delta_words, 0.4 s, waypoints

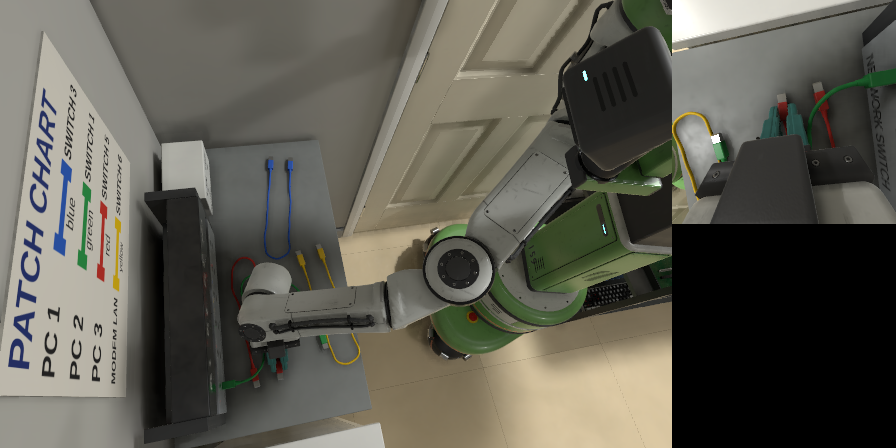R -17 902 72, 10 86 -49, -98 0 -20, 13. Base. Camera 919, 11 91 41, 99 -12 0

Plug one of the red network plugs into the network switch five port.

R left 2 up 16 away 6 close 13 B500500500
